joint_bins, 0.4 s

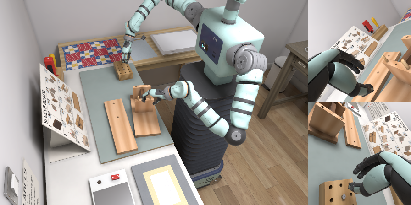R joints 47 92 -70 113 107 -31 -13, 404 -332 1007, 0 1 -100, 71 70 0, 18, tips 13 24 104, 20 55 105, 5 55 105. L joints 22 40 -36 131 41 -73 58, 408 80 1042, 26 -25 -93, -83 44 -35, 36, tips 13 -15 105, 18 -64 106, 4 -64 105. Torso joints 372. Base. Camera 721 860 1867, -28 -65 -70, -93 35 5

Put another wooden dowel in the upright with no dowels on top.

96 124 151 76 213 110 28 56 128 128 128 128 128 128 128 128 128 128 128 128 128 128 128 128 116 128 128 128 128 128 128 128 128 128 128 128 128 128
